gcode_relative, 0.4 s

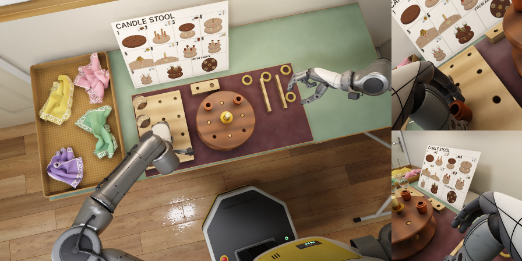R 590 -219 202, -20 54 -82, 94 34 0, 48, tips 13 19 134, 25 83 136, 6 83 135, -11 44 71. L 611 275 64, 0 0 -100, -100 0 0, 29, tips 14 -25 134, 26 -69 136, 7 -71 136, -11 -43 71. Base. Camera 423 217 1087, 17 -6 -98, -30 -95 0

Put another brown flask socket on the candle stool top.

T2 G91 G1 X0.3 Y0.0 Z-0.6 A0.0 B0.0 C0.0 S10.9
T2 M100 (thumb) 0.5 -7.8 -1.1
T2 M100 (index) -1.1 3.1 -0.5
T2 M100 (middle) 0.0 3.9 -1.1
T2 M100 (ring) 0.0 0.4 -4.8
